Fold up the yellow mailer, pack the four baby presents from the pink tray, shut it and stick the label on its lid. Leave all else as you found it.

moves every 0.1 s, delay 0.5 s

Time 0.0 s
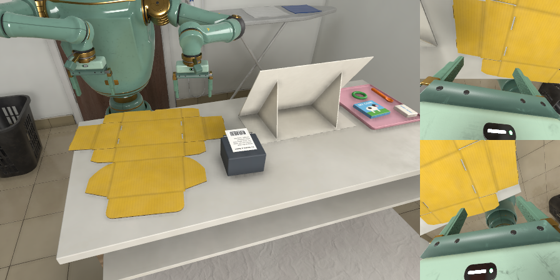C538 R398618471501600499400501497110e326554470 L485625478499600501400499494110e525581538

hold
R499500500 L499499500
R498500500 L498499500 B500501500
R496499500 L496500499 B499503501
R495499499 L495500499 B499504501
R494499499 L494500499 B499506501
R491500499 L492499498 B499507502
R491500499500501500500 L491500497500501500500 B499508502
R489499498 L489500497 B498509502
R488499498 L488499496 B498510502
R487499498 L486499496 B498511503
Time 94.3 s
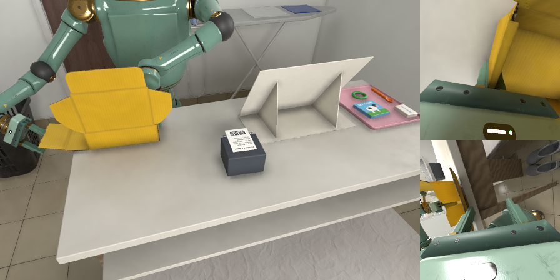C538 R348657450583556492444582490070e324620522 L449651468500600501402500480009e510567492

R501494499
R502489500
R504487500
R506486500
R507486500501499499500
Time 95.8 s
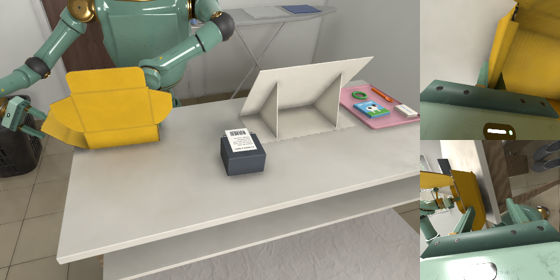C538 R354641451583556494444582490070e319616524 L449651467499600501402499480009e510567492

R520488503501499499500
R521489504501498499500
R522491503501498500500
R524493503501498500500
R525494503501498500500
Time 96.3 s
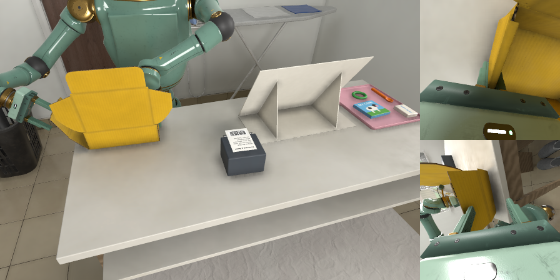C538 R364632453583556495444582490070e319616525 L449651467499600501402500480009e510567492

R525496504501498502500e508505494
R525499505501498503500
R524502504501498505500
R522504504501497507500
R515504502501497510500
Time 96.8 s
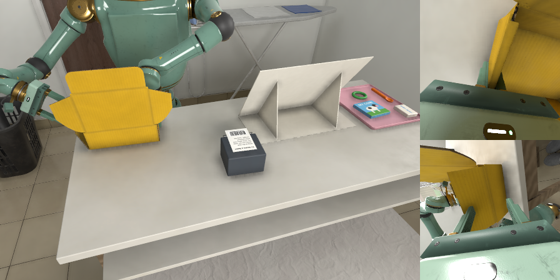C538 R377627455583556499444582490070e321616522 L449651467499600501402500480009e510567492

R509504501501497512500
R505505500500497513500
R505505501500498513500
R506505501499499513500
R508505501499499512500e507496488
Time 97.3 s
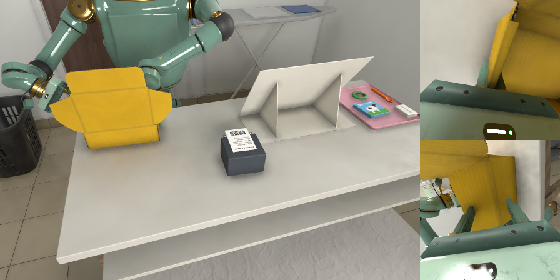C538 R389628457575566504434575488070e324616517 L449651467499600501402499480009e510567492

R507505500499499511500
R505505500500499510500
R503506500500499510500
R503507500499499510500
R502507500499499510500
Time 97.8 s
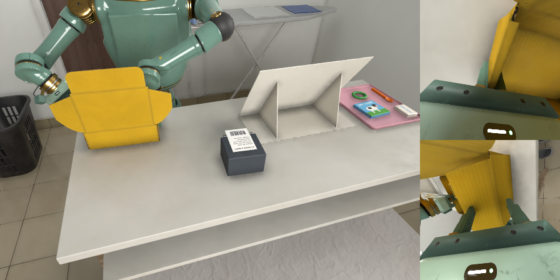C538 R392630458556583505419556485070e326612510 L449651467500600501402500480009e510567492

R501507500500500509500
R501507499500500509500
R500507499499500509500
R499507499498500508500
R499506498499500507500
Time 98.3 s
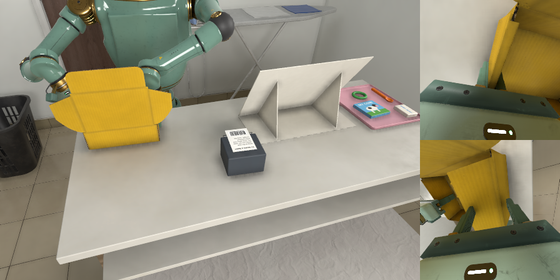C538 R394633459540591505410541484070e328609505 L449651467500600501402500480009e510567492

R499504499500500505500
hold
hold
hold
R499504499500499502488
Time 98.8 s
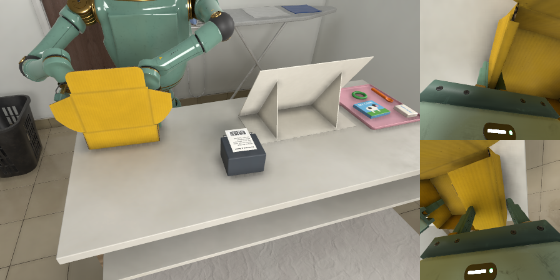C538 R395636459525597503405525483070e330606501 L449651467500600501402500480009e510567492

R499507499499499504500
R499508499499500505500e505504499
R500508499499500506500
R500508499499500506500
R500507499499500505500
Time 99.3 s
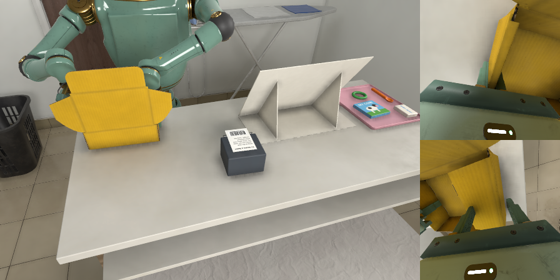C538 R395636458522597503404522483070e331606500 L449651467500600501402500480009e510567492

hold
R500502499
hold
hold
R499504499500500502488
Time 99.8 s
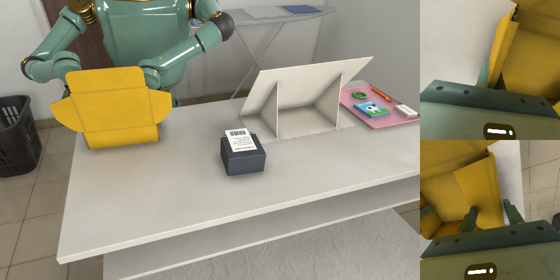C538 R394640458512599501402512482058e334606499 L449651467500600501402500480009e510567492

R498507499500500504500
R498509499499500505497
R498510499499500505500
R498509499499500504500
R498507499499500504500
R498505499
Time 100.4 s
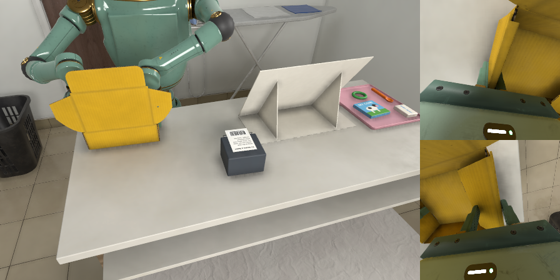C538 R394641458509600501402509482046e334606498 L449651467500600501402500480009e510567492

hold
R499501499500500501504
hold
R500501500500500500497
hold
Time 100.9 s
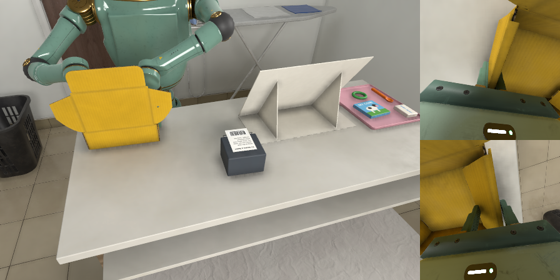C538 R393645458502600499402501482045e336607498 L449651467499600501402500480009e510567492

hold
hold
R499504498501500500489
R498507498
R498509498
